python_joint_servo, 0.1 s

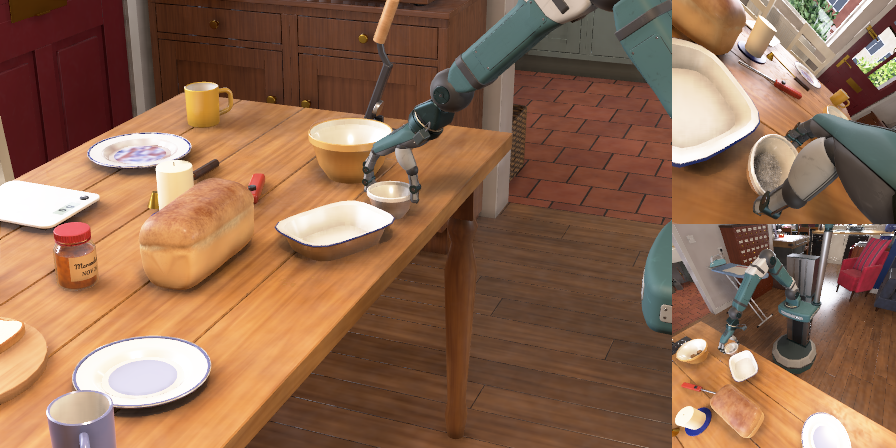R joints 12 31 104 9 0, 648 -111 48, 0 0 -100, 98 -21 0, 82, tips 15 -2 124, 21 97 125, 4 94 125. Torso joints 480. Camera -53 1678 813, 38 -83 -40, -91 -41 -1
arm.servo_j([0.212, 0.534, 1.808, 0.154, 0.003])
arm.gripper.move(0.082)
arm.move_thumb(0.015, -0.002, 0.124)
arm.move_index(0.021, 0.097, 0.125)
arm.move_middle(0.004, 0.094, 0.125)
torso.move(0.480)

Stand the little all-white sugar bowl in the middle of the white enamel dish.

arm.servo_j([0.213, 0.534, 1.808, 0.155, 0.003])
arm.gripper.move(0.064)
arm.move_thumb(0.015, 0.015, 0.125)
arm.move_index(0.021, 0.086, 0.126)
arm.move_middle(0.004, 0.091, 0.125)
